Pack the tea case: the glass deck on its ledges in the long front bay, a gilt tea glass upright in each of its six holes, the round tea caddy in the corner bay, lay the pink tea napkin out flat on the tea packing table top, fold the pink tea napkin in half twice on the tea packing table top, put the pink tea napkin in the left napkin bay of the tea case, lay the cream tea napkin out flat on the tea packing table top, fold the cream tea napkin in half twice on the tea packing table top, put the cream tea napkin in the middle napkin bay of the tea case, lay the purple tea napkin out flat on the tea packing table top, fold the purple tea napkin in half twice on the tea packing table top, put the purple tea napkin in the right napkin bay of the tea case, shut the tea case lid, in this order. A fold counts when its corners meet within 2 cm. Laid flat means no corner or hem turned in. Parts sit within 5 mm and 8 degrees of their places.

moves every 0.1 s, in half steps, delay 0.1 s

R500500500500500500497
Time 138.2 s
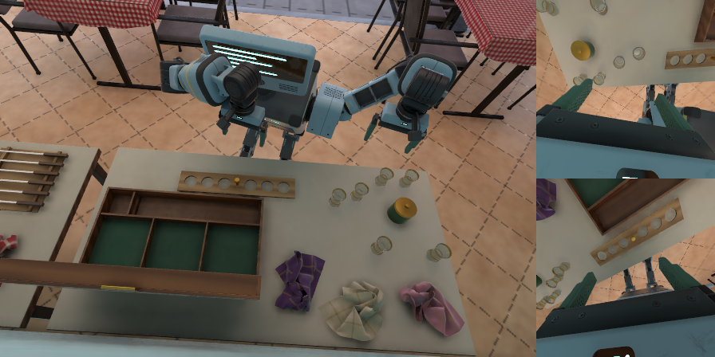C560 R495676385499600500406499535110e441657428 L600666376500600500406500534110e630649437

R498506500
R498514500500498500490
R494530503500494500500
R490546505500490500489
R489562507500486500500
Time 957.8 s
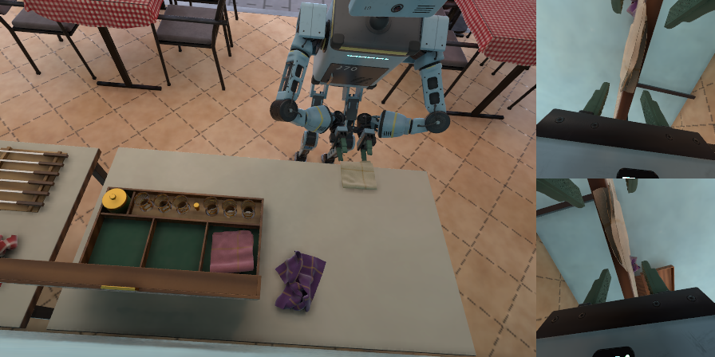C560 R602761430501492400500400508055e534732469 L630760429488494401499600494056e705734463

R500504500490500501504e499518514 L502506500490500501500e503518516
Re499508508 Le501510510
R500502500498500500497
hold
L500502502500500500500
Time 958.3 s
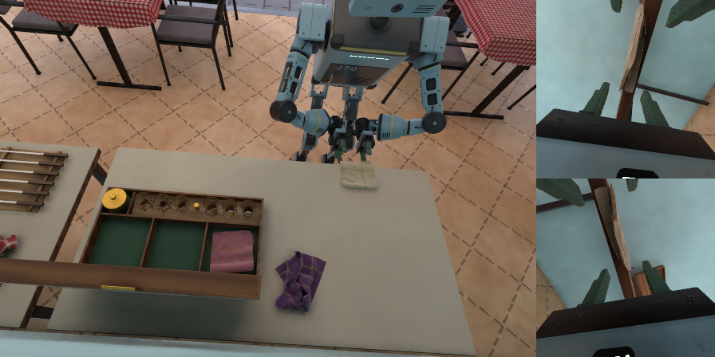C560 R602761430501485401500401515055e534735472 L630761429487487402499599487056e706736466

hold
L500500500
hold
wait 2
R498500496492500501500e499510508 L500500496490500501500e499510508
R497500490482500502500e498522518 L499500490482500502500e500522518
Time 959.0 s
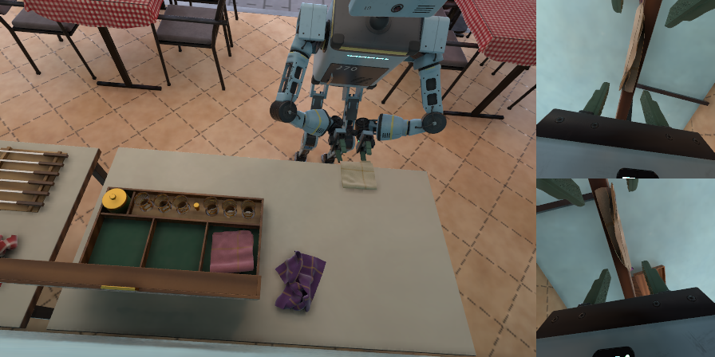C560 R602761430501484401500401516055e534736472 L630761429487486402499599486056e706737466

R499502490478500502500e500526522 L497500490480500502500e498526524
R501500490478500502500e504524522 L499500490478500502500e498524524
R501500490480500502500e504524522 L499502490478500502500e496522522
R499502490480500502500e506522522 L499502490480500502500e494520521
R499502492484500501500e506518518 L499500490484500501500e493512513
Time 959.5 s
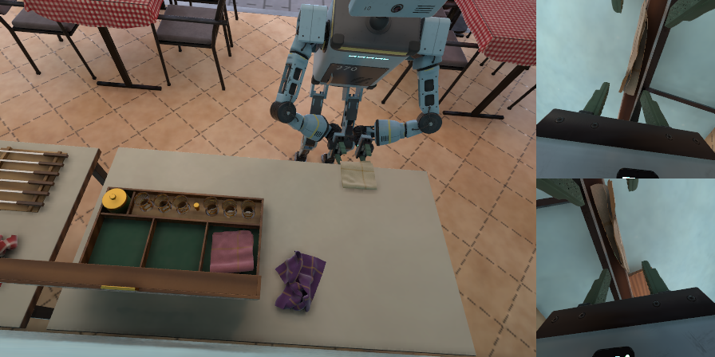C560 R602761427501467406502406533055e534741477 L630761426488468406498595468056e705743471

R499500492488498501500e503512512 L499500492488500501500
R499498490490498501500e503508508 L499500492490500499500
R499498490492500501500e505508508 L499498490492500499500
R499498492492500501500 L501498490492500501500
R499500492492500501500 L501498490492500501500
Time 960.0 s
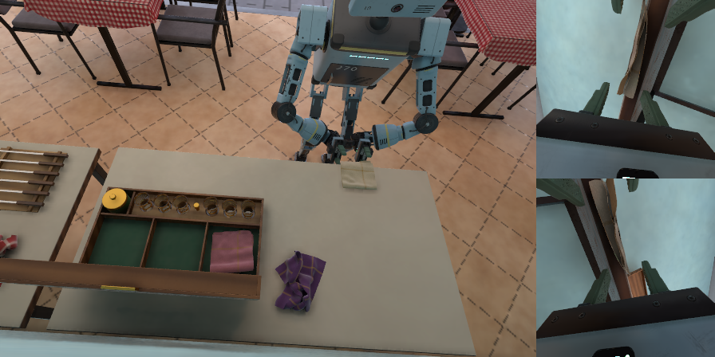C560 R602761424502455410502410545055e536745481 L630761423488457411497590457056e702744472

R501496494 L499496494
R502492498 L500494496498500500500
R500492500 L502492498
R500494498500500500503 L502492500500500500503
R500492498 L500492500
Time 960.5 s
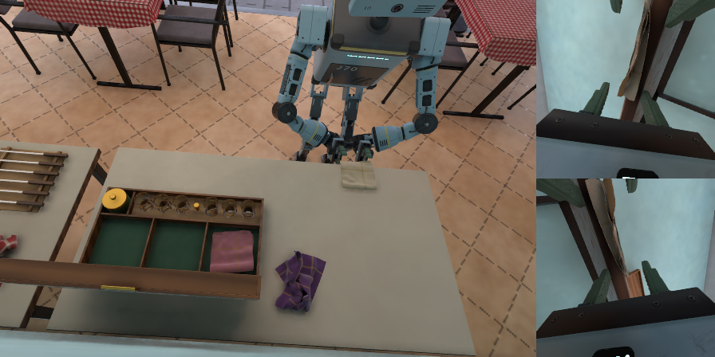C560 R602760423502453412502412547055e536744480 L630759422488454412497589454057e702744472

R500492498500500500495 L500492500500500500495
R500492500 L500492500
R500492500 L500492502502500500500
R498492498 L498492504
R498490498502500500500 L498492504
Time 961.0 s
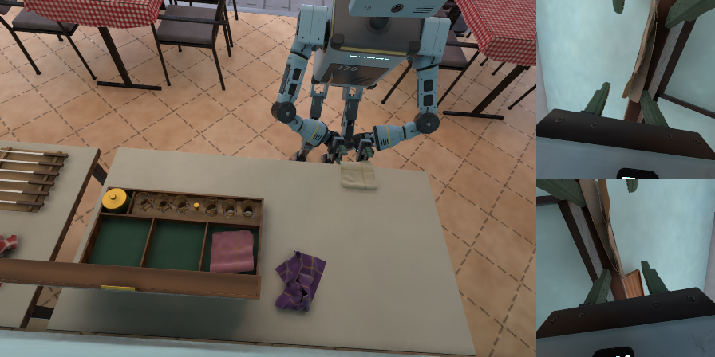C560 R602758423502453412502412547053e535744480 L630757422488455412497589455054e703743471

R500490498 L500492504502500500500
R500492498502500500497 L500492504502500500497
R500492498504500500500 L500492500504500500507
R500492498506500499497 L500492498508500499497
R500494498508500499500 L500492496510500499500
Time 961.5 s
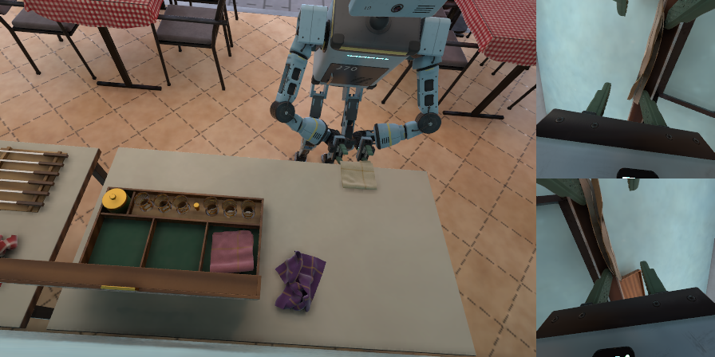C560 R602756423502456410502410544050e534743479 L630755423488456411497590456051e705743471

R500494498508500499497 L500494496510500499497
R500496496510500499500 L499496492510500501500
R500496496512500499497 L499498490512500501497
R500498496514500499500 L499498490514500499500
R502500496514500499500 L499498492512500499500
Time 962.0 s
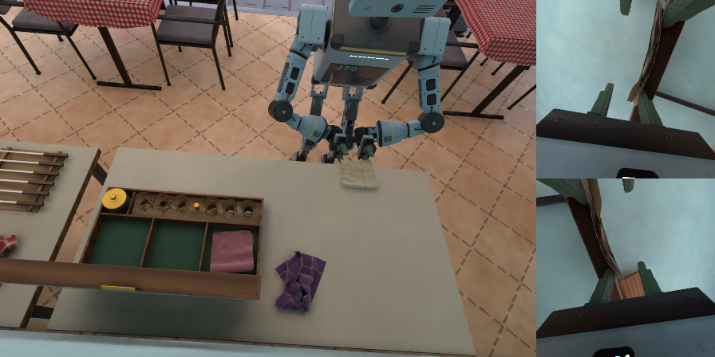C560 R602754422502465406501406535042e531741479 L630754421488467406497594467042e707741471

hold
L500500498502500500500
hold
hold
hold
R498502498504500500493 L500504498504500500493e499494494
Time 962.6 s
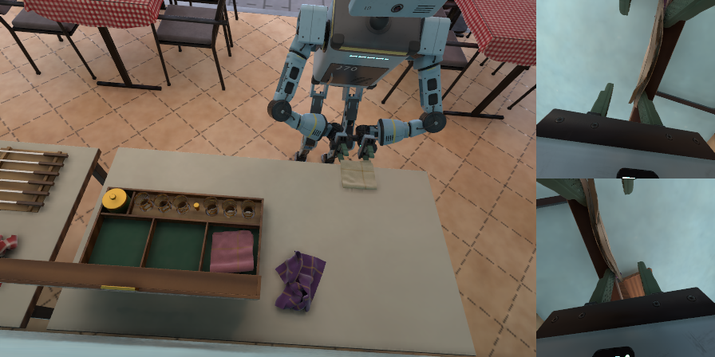C560 R602754421502470405501405530042e530741479 L630754420488471405498596471042e708740470

R498504496508500499487 L500508496508500499487
R499506494510500499500 L498508496510500499500
R500506496510500499494e497494494 L500506496510500499493
R500506498510500499500 L500506496510500499500
R500506498508500499493 L500506498508500499494
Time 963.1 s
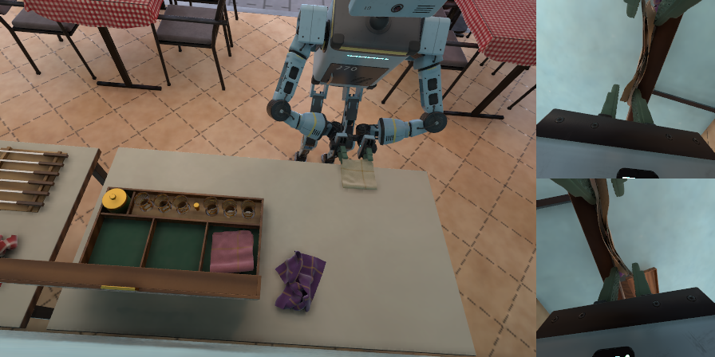C560 R602756420501477403501403523023e529740478 L630755419488479403498598479022e709739470

R500506498508500499500 L500506498508500499500
R500506498510500499492 L500506496510500499492
R500506498510500499492 L500506498510500499492
R500508498510500499495 L502508498508500499495
R500508498508500499500 L500508498508500499500
